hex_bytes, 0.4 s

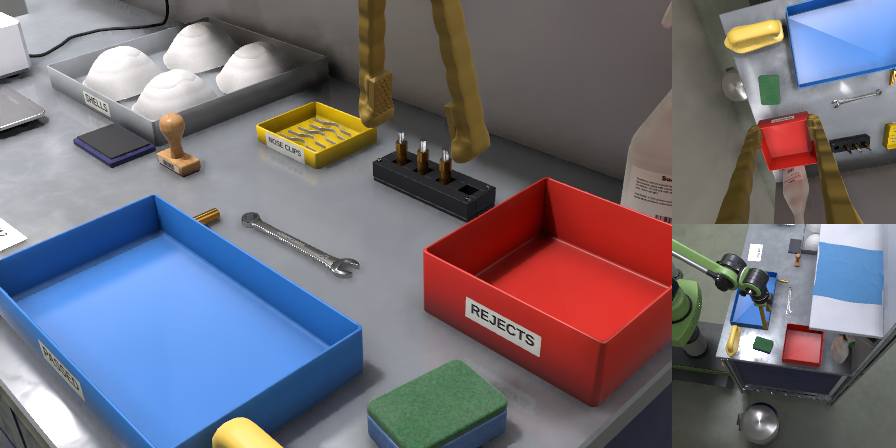R 44 232 503, 9 99 7, -67 1 75, 70. Camera 482, -3 52 85, 100 6 0

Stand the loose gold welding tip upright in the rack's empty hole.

73CB6C9747E976C808558
